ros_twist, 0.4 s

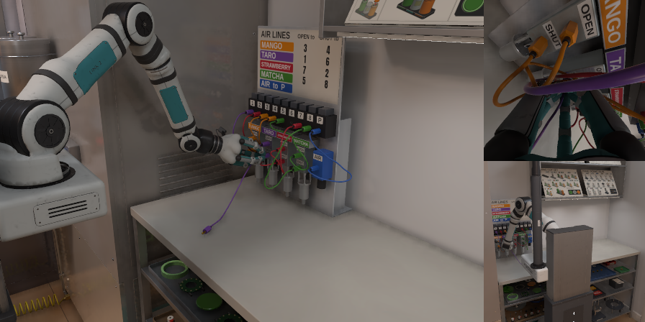R 766 150 148, 91 -24 -33, -17 -96 24, 8, tips 0 -10 148, 9 -2 147, 7 11 149, -6 11 149, -11 -4 148. Base. Camera -91 -938 594, 55 77 -32, 81 -59 0

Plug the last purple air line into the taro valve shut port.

twist: {linear: {x: -0.002, y: 0.000, z: 0.001}, angular: {x: 0.00, y: 0.00, z: 0.00}}
gripper: {position: 0.028}
thumb: {thumb_x: 0.000, thumb_y: -0.044, thumb_z: -0.001}
index: {index_x: 0.046, index_y: -0.012, index_z: 0.015}
middle: {middle_x: 0.022, middle_y: 0.032, middle_z: 0.007}
ring: {ring_x: -0.029, ring_y: 0.047, ring_z: 0.017}
little: {little_x: -0.047, little_y: -0.018, little_z: 0.014}
cmd_vel: {linear: {x: -0.001, y: 0.000}, angular: {z: 0.001}}
